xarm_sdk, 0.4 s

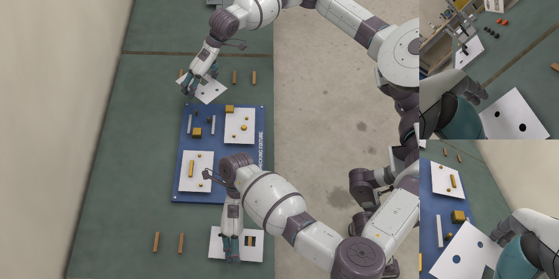R 822 -189 968, 9 -6 -99, 66 75 1, 106, tips 22 -5 153, 30 121 155, 6 122 155. L 677 395 895, -11 2 -99, -4 -100 -1, 119, tips 22 14 152, 30 -130 153, 6 -130 155. Base. Camera 652 1089 2342, 7 -60 -80, -100 -7 -4
right.set_servo_cartesian([822.2, -188.7, 968.0, 179.4, 6.2, 138.3])
right.set_gripper_position(756)
right.move_thumb(21.7, -4.7, 153.4)
right.move_index(29.8, 121.2, 154.8)
right.move_middle(5.9, 121.8, 154.6)
left.set_servo_cartesian([677.4, 394.7, 895.3, -179.4, 6.3, -2.2])
left.set_gripper_position(850)
left.move_thumb(21.7, 13.5, 151.9)
left.move_index(29.9, -129.9, 153.4)
left.move_middle(5.6, -130.2, 154.5)
base.move(0.0, 0.0, 0.0)

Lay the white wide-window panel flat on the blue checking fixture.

right.set_servo_cartesian([774.0, -78.9, 973.7, 179.1, 6.2, 121.6])
right.set_gripper_position(649)
right.move_thumb(21.7, 8.9, 155.5)
right.move_index(29.8, 113.1, 156.7)
right.move_middle(5.9, 116.8, 154.9)
left.set_servo_cartesian([677.2, 395.0, 895.0, -179.4, 6.3, -2.2])
left.move_index(29.8, -130.0, 153.9)
left.move_middle(5.7, -130.8, 154.4)
base.move(-0.1, 0.1, 0.0)
